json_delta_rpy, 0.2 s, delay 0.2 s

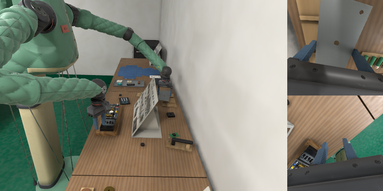R 396 -359 184, 0 0 -100, -54 -84 0, 40. L 811 318 61, 0 0 -100, -98 22 0, 96. Base. Camera 603 -1183 745, 2 91 -42, 100 0 3

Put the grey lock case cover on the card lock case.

{"right": {"position": {"x": -0.4, "y": 0.3, "z": 0.2}}, "left": {"position": {"x": -52.7, "y": 10.0, "z": 6.2}, "rotation": {"roll": -0.2, "pitch": 0.0, "yaw": -15.1}, "grip": 0.78}, "base": {"forward": 0.0, "left": -0.1, "turn_left": 0.0}}
